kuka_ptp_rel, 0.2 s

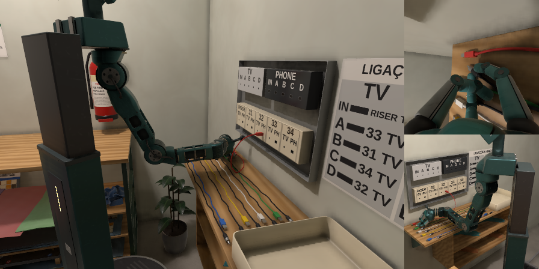R joints 41 18 78 86 -57 97, 598 -200 19, 74 21 -64, -61 -18 -77, 22, tips 0 29 107, 12 7 153, -12 7 153. Torso joints 651. Base. Camera -421 -826 493, 75 60 -30, 63 -78 1

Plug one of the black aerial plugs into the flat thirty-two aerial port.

PTP_REL {A1 0.01, A2 0.03, A3 -0.09, A4 0.04, A5 0.00, A6 -0.08}
GRIP(6.7)
